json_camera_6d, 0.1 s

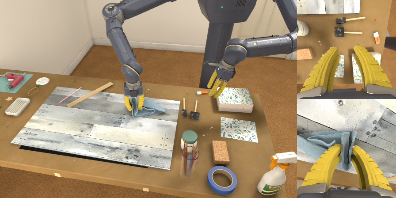R -74 44 1238, 1 76 65, -100 6 -5, 24. L 317 -38 1147, -25 72 65, 10 -65 75, 42. Camera 1607, -1 -76 -65
{"right": {"position": [-0.074, 0.044, 1.238], "rotation": [0.077, 0.646, -0.759, -0.997, 0.059, -0.050], "gripper": 0.024}, "left": {"position": [0.317, -0.038, 1.147], "rotation": [-0.963, -0.255, -0.085, 0.105, -0.648, 0.754], "gripper": 0.042}}

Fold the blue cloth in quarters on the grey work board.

{"right": {"position": [-0.076, 0.040, 1.234], "rotation": [0.077, 0.646, -0.760, -0.997, 0.059, -0.051], "gripper": 0.023}, "left": {"position": [0.317, -0.038, 1.147], "rotation": [-0.963, -0.255, -0.085, 0.105, -0.648, 0.755], "gripper": 0.040}}
